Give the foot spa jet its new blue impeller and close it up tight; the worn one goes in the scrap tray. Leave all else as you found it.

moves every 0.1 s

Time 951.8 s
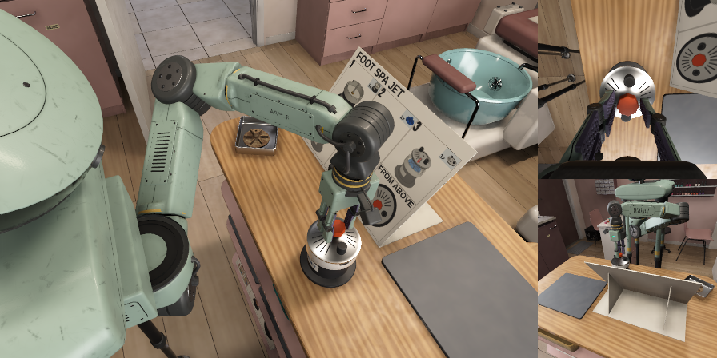C549 R534643346500600500592500538039e460598394

R500500500500518500500
R500500500500542500500
R500500499500556500500e517531512
R500500499500564500500e513522508
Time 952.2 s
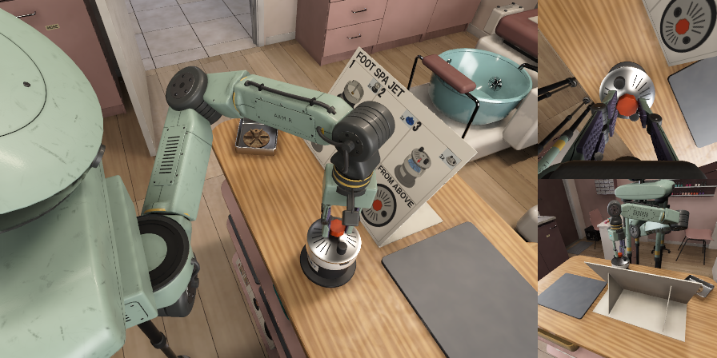C549 R535643346500600500598500478032e464606397

R499500499499564500500e506512504
R499500499500564500500e502504501
R499500499500563500500e500501500
R499500499500564500500e499498499
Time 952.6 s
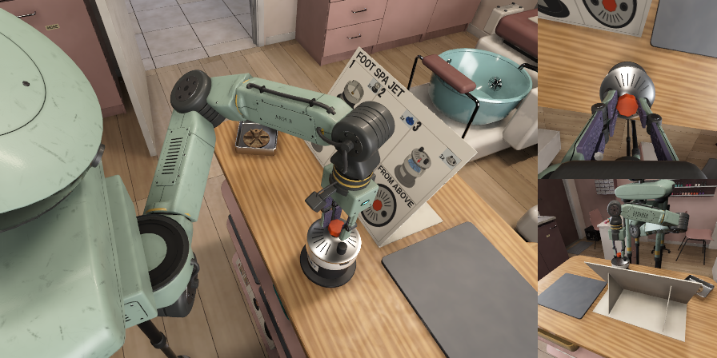C549 R535643346500600500544500410032e466608398

R499500500500563501500e501501500
R499500500500563501500e501501500
R499500500500564500500e500500500
R499500500500564500500e498498500
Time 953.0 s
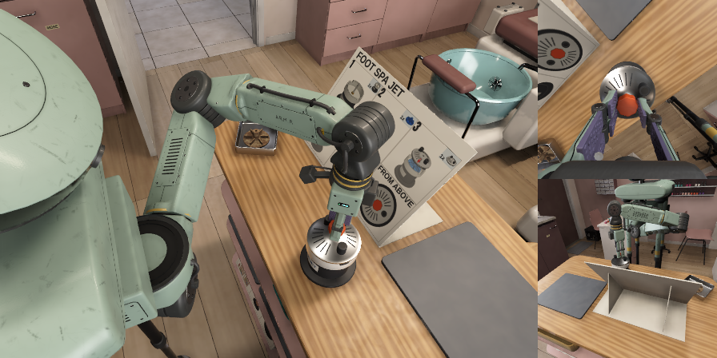C549 R535643346500600500457500410032e466609398

R499500500500565500500e498496499
R499500500500564500500e500501500
R499500500500563500500e501502500
R500500501500564500500e501501500
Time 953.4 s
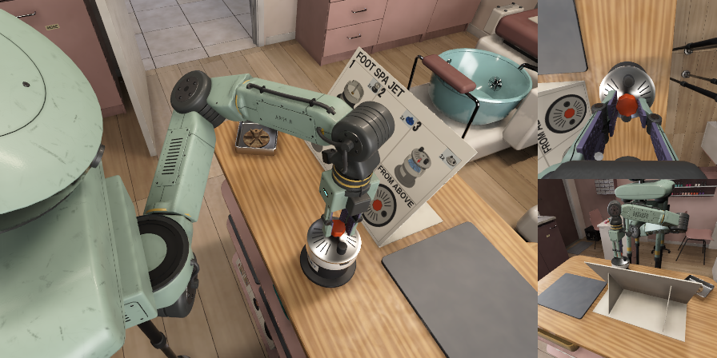C549 R535643345500600500403500477032e466609398

R500500501500563500500e498497499
R500500501501564500500e500501501
R500500500500564500500e501502501
R500500500500564500500e500501501
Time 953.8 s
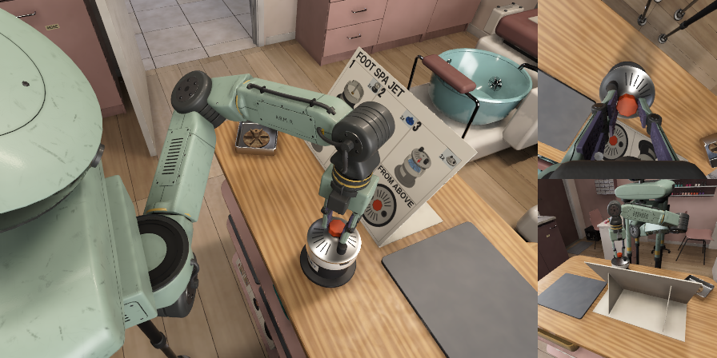C549 R534643346500600500422500562032e466609398

R500500500500563500500e498497499
R500500500500563500500e500501500
R500500500500562500500e500500500
R501500500500551500500e504506502
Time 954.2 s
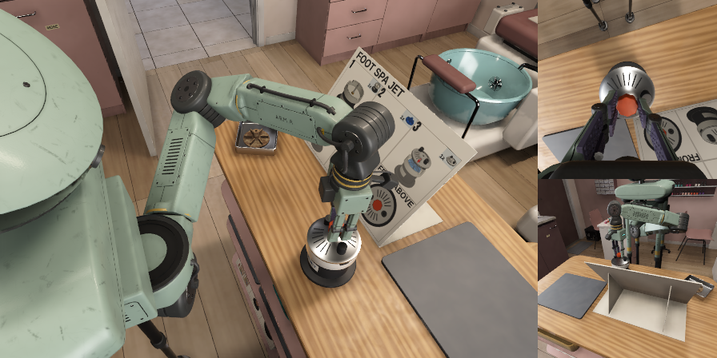C549 R534643346500600500497500600032e466609398

R500500500500537500500
R500500500500520500500
R500500500500508500500
hold
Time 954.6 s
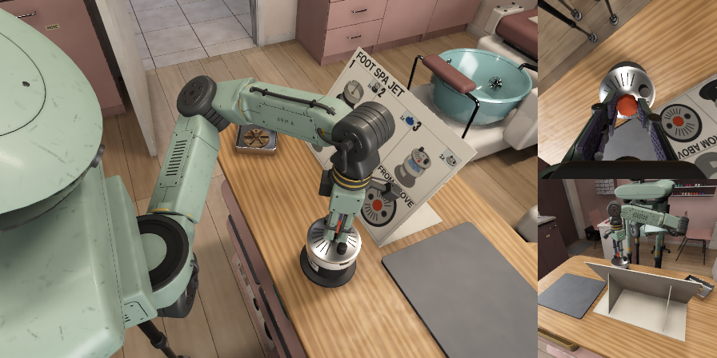C549 R534643346500600500522500598032e468612399

hold
R500500499500488500514e494492499
R500500499500473500509
R500500499500456500500e485475493
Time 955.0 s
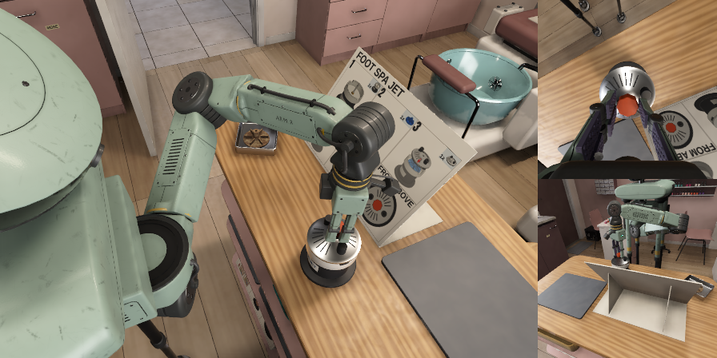C549 R534643345500600500497500600039e466609398

R500500500500444500500e481469490
R500500501500439499500
R500500501500436499500e489482493
R500500500500435500500e497494498
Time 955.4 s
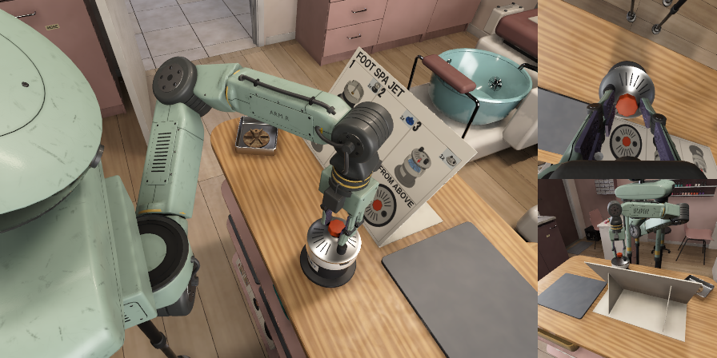C549 R534643346500600500430500572041e460599394

R501500500500436500500e502502501
R501500500500437500500e500500500
R500500500500438500500e499500500
R499500500500436500500e499500500
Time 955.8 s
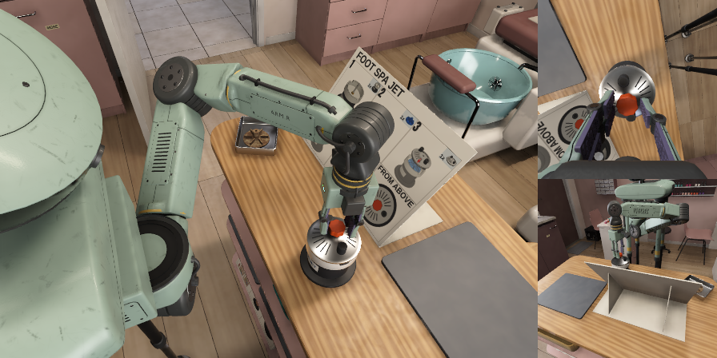C549 R534643346500600500402500480041e460598394

R500500500500435500500e500502501
R500500500500436500500e500501501
R500500500500436500500e501502501
R500500500500437500500e501502501
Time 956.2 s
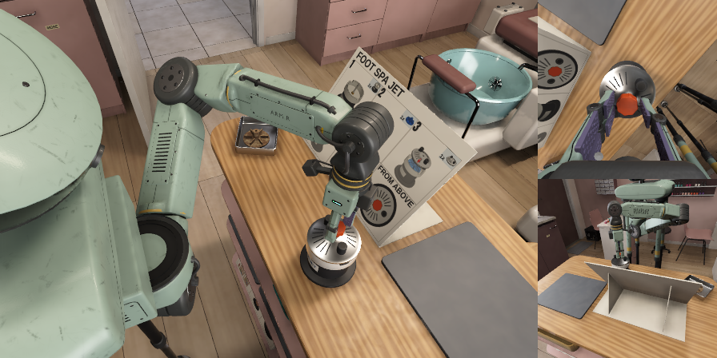C549 R534643346500600500446500416041e460599394

R500500500500436500500e499498499
R500500500500436500500e499498499
R500500500500436500500e501501501
R500500500500436500500e502504502
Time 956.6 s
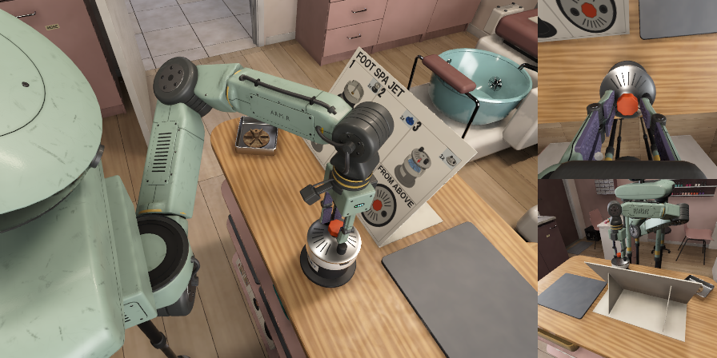C549 R534643346500600500542500409041e460599394

R500500500500436500500e500499500
R500500500500437500500e499499499
R500500500500437500500e499499500
R500500500500436500500e500501500
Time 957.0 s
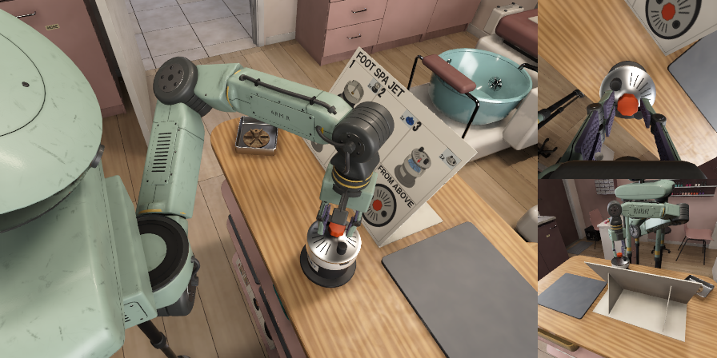C549 R534643346500600500594500466041e460599394

R500500500500440500500e497495498
R500500500500449500500e499499500
R500499500500464500482
R500500500500492500500
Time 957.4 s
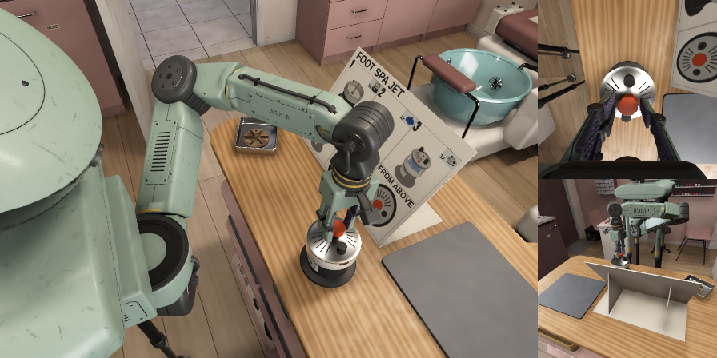C549 R534643346500600500593500538038e460598394

R500500500500518500500
R500500500500542500500
R500500499500556500500
R500500499500564500500e512523508
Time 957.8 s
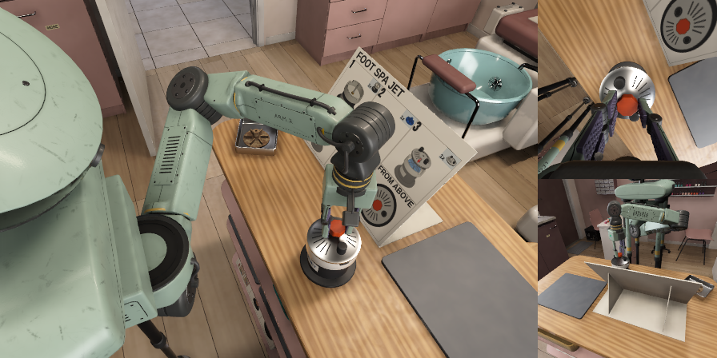C549 R535643346500600501598500479032e464606397

R500500499499564500500e504508502
R499500499499564500500e502505501
R499500499500564500500e501503501
R499500500500563500500e499499500
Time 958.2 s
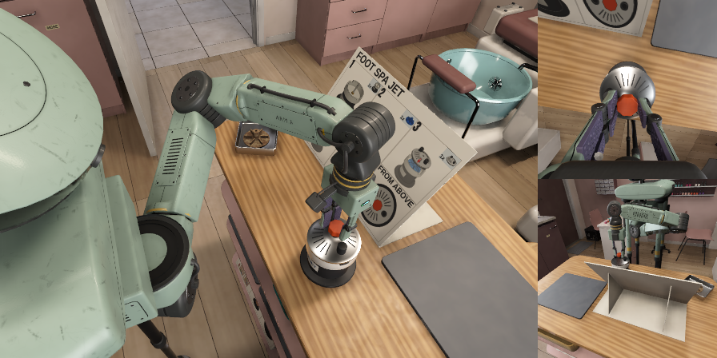C549 R535643346500600500544500410032e466609398

R499500500500564500500e498499500
R499500500500564500500e500503501
R499500500500565500500e501502500
R499500500500563500500e499498499
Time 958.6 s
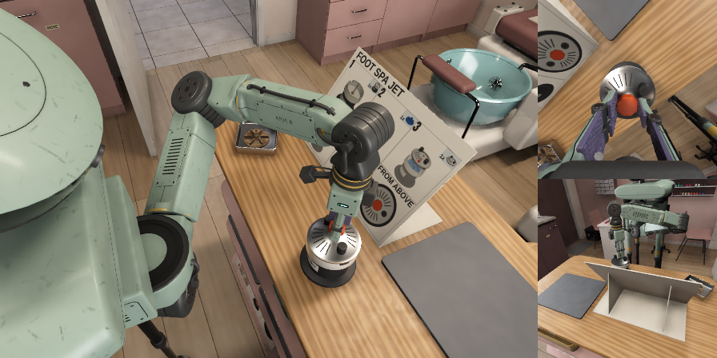C549 R535643346500600500457500410032e466609398

R499500500500562500500e498497499
R499500500500564500500e498497499
R499500500500563500500e501501500
R500500500500563500500e501501500
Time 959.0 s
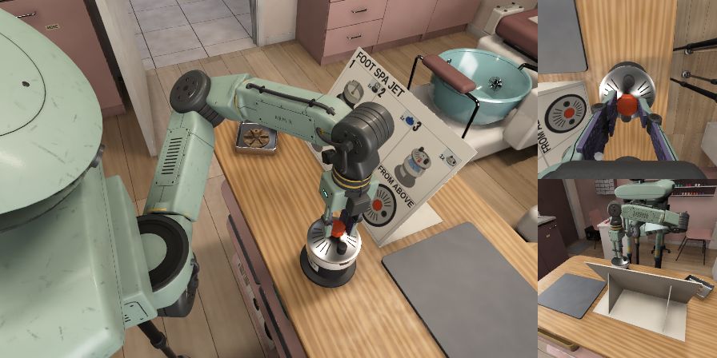C549 R535644345500600500403500478032e465608398

R500500501500564500500e501501500
R500500501500563500500e499498499
R500500501500564500500e501501500
R500500500500563500500e501500500
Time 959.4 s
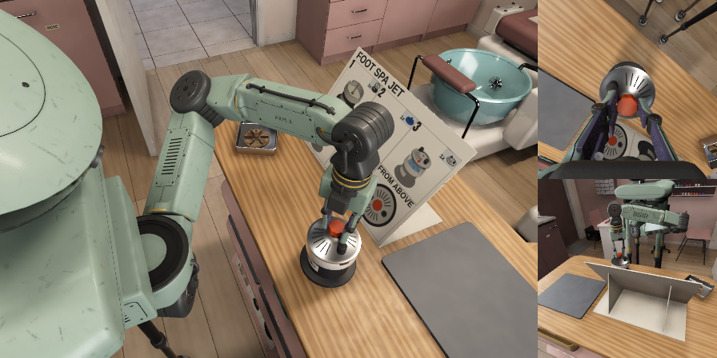C549 R534644346500600500421500562032e465609398

R500500500500564500500e501500500
R500500500500564500500e499497499
R500500500500562500500e501501500
R500500500500551499500e505509502
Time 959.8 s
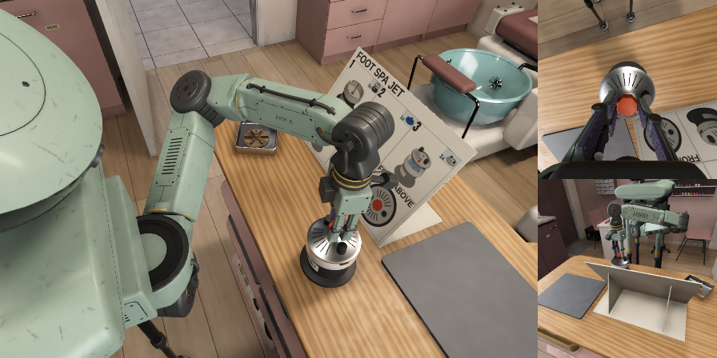C549 R534644346500600500486500599032e465608398

R500500500500538499500e504508502
R500500500500521500500
hold
hold
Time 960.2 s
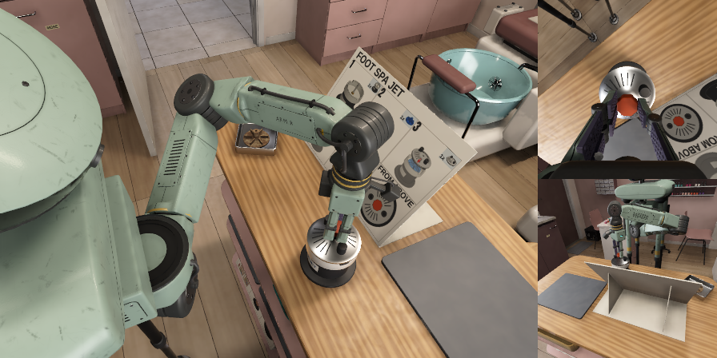C549 R534644346500600500522500598032e467611398

hold
R500500500500487500514e495490497
R500500500500473500509
R500500500500456500500e485474492
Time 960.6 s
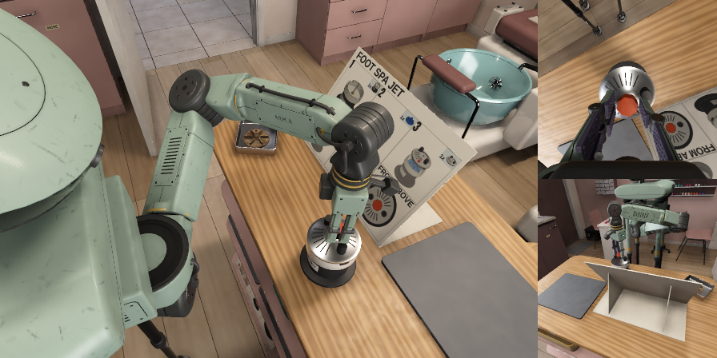C549 R534644346500600500505500600038e465608398

R500500500500444500500e482468489
R500500500500439500500e487476491
R500500500500437500500e496492496
R500500500500436500500e500502501
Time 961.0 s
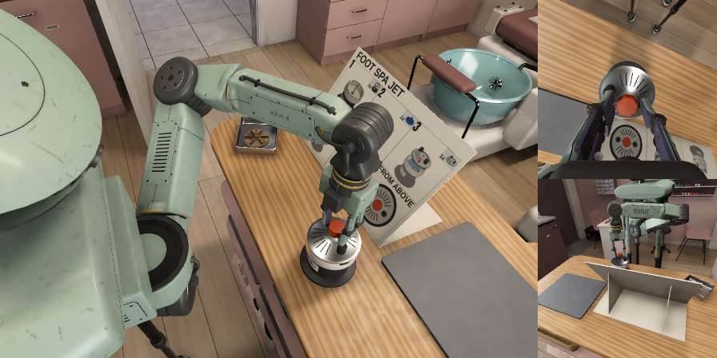C549 R534644346500600500430500572041e460599394

R500500500500436500500e499498499
R500499500500437500500e499498499
R500500500500436500500e501502501
R501500500500436500500e503505502
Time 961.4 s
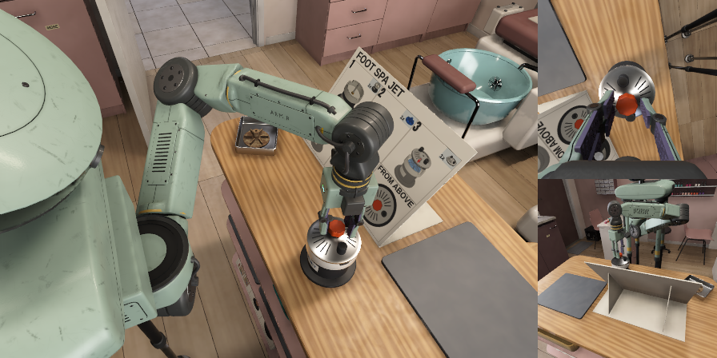C549 R534644346500600500400500491041e460599394

R500500500500436500500e500499500
R500500500500438500500e499498499
R500500500500437500500e499499500
R500501500500436500500e500501500
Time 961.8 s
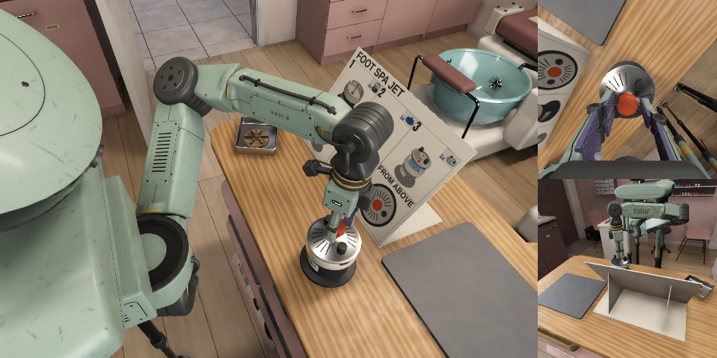C549 R534644346500600500455500411041e460599394

R500500500500436500500e501502501
R500500500500436500500e501502501
R500500500500437500500e499498499
R500500500500437500500e499498499
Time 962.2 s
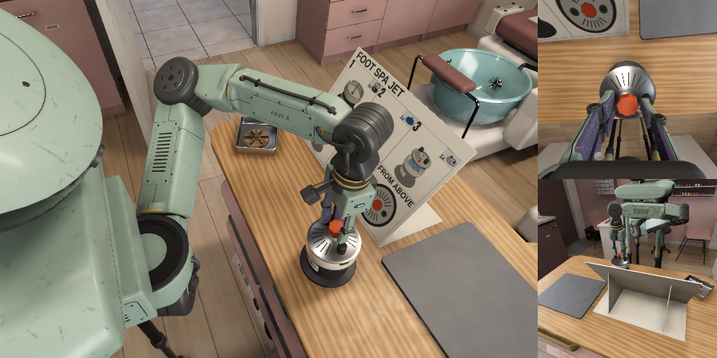C549 R534644346500600500542500409041e460599394

R500499500500436500500e501502501
R500499500500436500500e500500500
R500501500500437500500e499499500
R500500500500436500500e499500500
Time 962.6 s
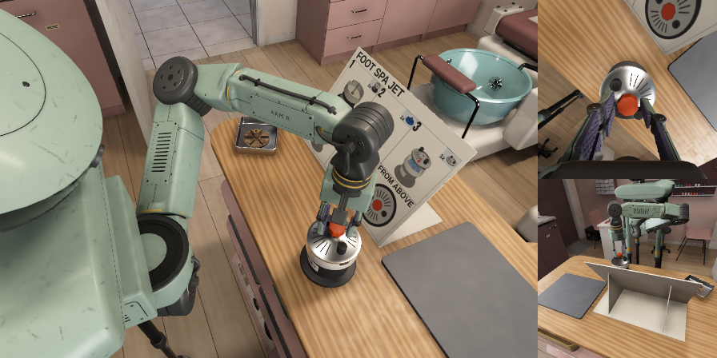C549 R534644346500600500597500476041e460599394

R500500500500439500500e501502501
R500500500500449500500
R500500500500465500482
R500500500500491500500
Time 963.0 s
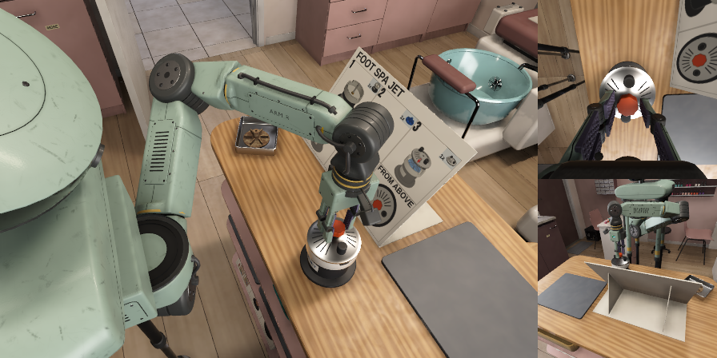C549 R534644346500600500593500538038e459596393

R500500500500518500500
R500500500500542500500
R500500499500557500500
R500500499499562500500e515528510
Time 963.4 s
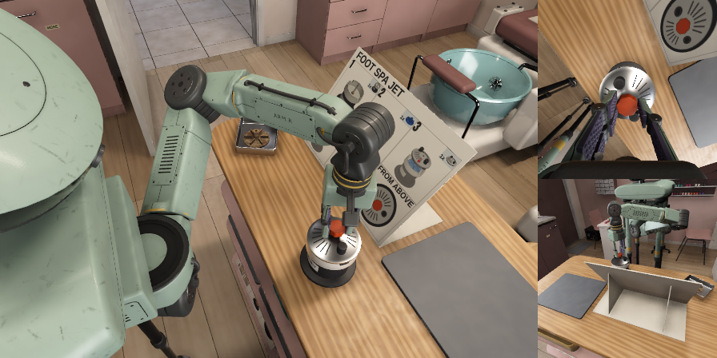C549 R535644346500600500598500478032e464605397

R499500499499564500500e509517505
R499500499500564500500e502504501
R499500500500564500500e498498499
R499500500500563500500e499499500
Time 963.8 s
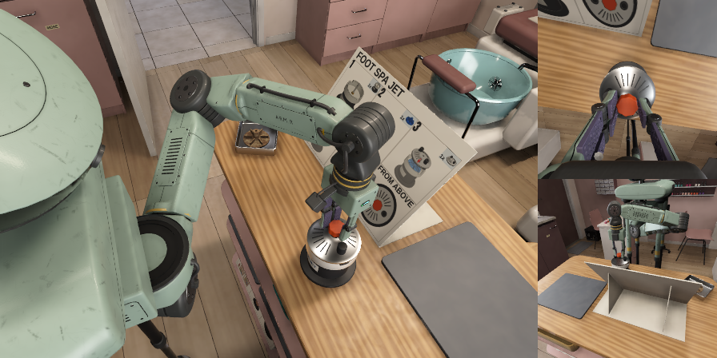C549 R535644346500600500544500410032e465608398

R499500500500564500500e502504501
R499500500500564500500e501502501
R499500500500564500500e498497499
R499500500500564500500e498497499
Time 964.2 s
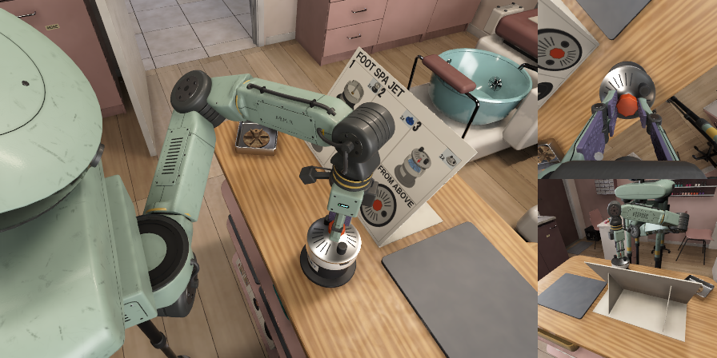C549 R535644346500600500458500409032e466608398

R499500500500565500500e499500500
R499500500500564500500e500501500
R499500500500564500500e499499500
R500500500500563500500e500500500
